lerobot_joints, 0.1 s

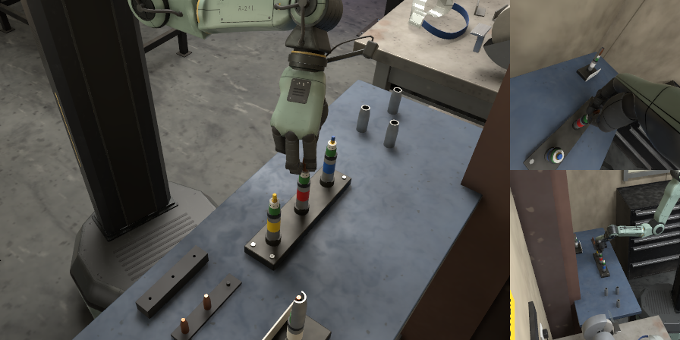R joints -23 15 91 -33 -96 75, 612 112 153, 3 8 -100, 53 -84 -5, 0, tips 20 48 148, 31 63 149, 8 69 149, -13 52 67. Torso joints 844. Base. Camera 1077 -351 767, -57 43 -70, 60 80 0
{"j1.pos": -22.8, "j2.pos": 15.3, "j3.pos": 91.2, "j4.pos": -33.1, "j5.pos": -95.6, "j6.pos": 75.2, "grip.pos": 0, "thumb_x.pos": 19.6, "thumb_y.pos": 47.9, "thumb_z.pos": 148.3, "index_x.pos": 30.8, "index_y.pos": 63.1, "index_z.pos": 149.3, "middle_x.pos": 8.0, "middle_y.pos": 69.4, "middle_z.pos": 149.0, "ring_x.pos": -13.4, "ring_y.pos": 51.9, "ring_z.pos": 67.2, "t1.pos": 844.1, "forward.pos": 0.0, "left.pos": 0.0, "turn_left.pos": 0.0}

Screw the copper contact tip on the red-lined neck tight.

{"j1.pos": -23.1, "j2.pos": 22.2, "j3.pos": 81.3, "j4.pos": -34.1, "j5.pos": -106.7, "j6.pos": 93.1, "grip.pos": 0, "thumb_x.pos": 19.7, "thumb_y.pos": 59.9, "thumb_z.pos": 144.3, "index_x.pos": 29.8, "index_y.pos": 60.4, "index_z.pos": 148.0, "middle_x.pos": 7.8, "middle_y.pos": 64.9, "middle_z.pos": 147.0, "ring_x.pos": -13.3, "ring_y.pos": 52.0, "ring_z.pos": 67.2, "t1.pos": 844.2, "forward.pos": -0.1, "left.pos": 0.0, "turn_left.pos": 0.0}
